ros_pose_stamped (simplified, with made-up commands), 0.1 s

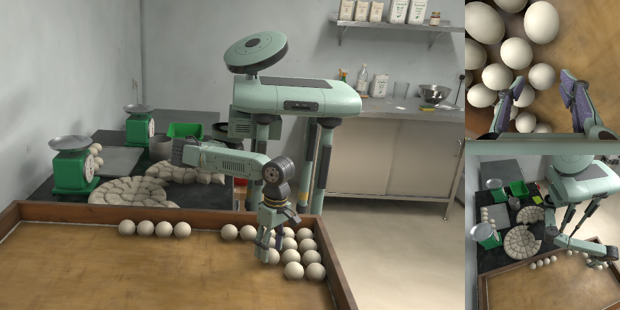R 83 551 55, 0 0 -100, 71 71 0, 64. Base. Camera 216 1521 717, -1 -93 -36, -100 -1 6
pose: {position: {x: 0.0834, y: 0.5513, z: 0.0554}, orientation: {x: -0.382, y: -0.924, z: -0.001, w: 0.001}}
gripper: {position: 0.0642}
base: {forward: 0.0000, left: 0.0000, turn_left: 0.000}

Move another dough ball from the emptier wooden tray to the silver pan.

pose: {position: {x: 0.0848, y: 0.5511, z: 0.0404}, orientation: {x: -0.382, y: -0.924, z: -0.001, w: 0.002}}
gripper: {position: 0.0441}
base: {forward: 0.0000, left: -0.0001, turn_left: 0.000}
